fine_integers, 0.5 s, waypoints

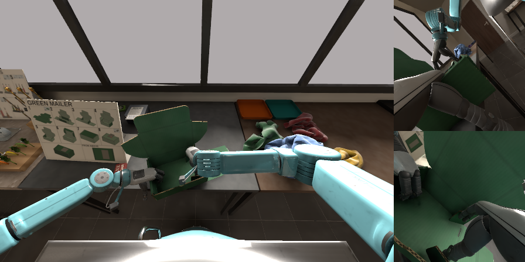R 390 17 914, 0 0 -100, 93 36 0, 82, tips 16 1 125, 21 98 126, 5 99 125. L 340 164 860, 15 -38 -91, -34 85 -40, 59, tips 61 32 105, 20 -42 115, 5 -43 114. Base. Head 0 49. Camera 117 0 1453, 66 0 -75, 0 -100 0
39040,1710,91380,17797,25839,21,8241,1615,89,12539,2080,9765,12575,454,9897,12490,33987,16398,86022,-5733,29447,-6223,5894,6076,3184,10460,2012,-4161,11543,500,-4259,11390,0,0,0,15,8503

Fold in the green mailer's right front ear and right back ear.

40796,-906,91336,17813,25838,17,2868,1667,3566,12064,2075,6893,12421,457,7787,12395,33854,16458,85025,-5688,29461,-6199,5963,6011,3244,10450,2015,-4244,11669,500,-4212,11375,-10,1,0,43,8491
